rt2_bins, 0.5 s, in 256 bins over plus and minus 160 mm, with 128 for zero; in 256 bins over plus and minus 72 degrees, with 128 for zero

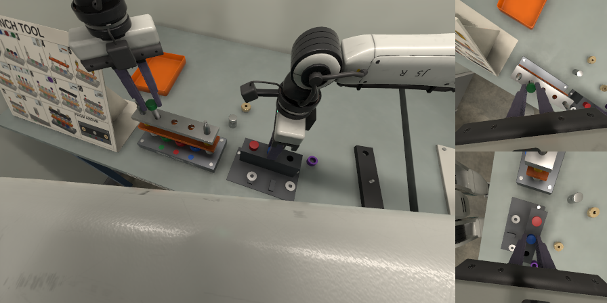R 373 -92 82, 0 1 -100, 99 -13 0, 24. L 425 214 174, 0 0 -100, 45 -90 0, 24. Base. Head 5 62. Camera 134 6 506, 47 4 -88, 9 -100 0

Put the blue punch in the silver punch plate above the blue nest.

0 128 128 128 128 128 128 227 128 128 99 128 128 128 227 128 128 128 128 128
